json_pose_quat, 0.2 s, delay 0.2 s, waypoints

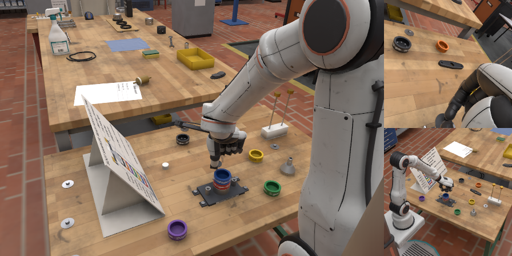R 555 -53 108, 0 0 -100, 77 -64 0, 0, tips 25 53 155, 26 79 157, 9 63 92, -14 60 82, -30 59 74. Base. Camera -100 295 725, 78 -30 -55, -34 -94 3
{"arm": {"position": [0.555, -0.053, 0.108], "rotation": [0.000, -0.906, -0.424, -0.001], "gripper": 0.000, "thumb": [0.025, 0.053, 0.155], "index": [0.026, 0.079, 0.157], "middle": [0.009, 0.063, 0.092], "ring": [-0.014, 0.060, 0.082], "little": [-0.030, 0.059, 0.074]}, "base": [0.000, 0.000, 0.000]}

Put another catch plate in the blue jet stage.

{"arm": {"position": [0.532, -0.061, 0.101], "rotation": [0.002, -0.906, -0.423, 0.003], "thumb": [0.025, 0.057, 0.153], "index": [0.027, 0.076, 0.155], "middle": [0.009, 0.063, 0.093]}}
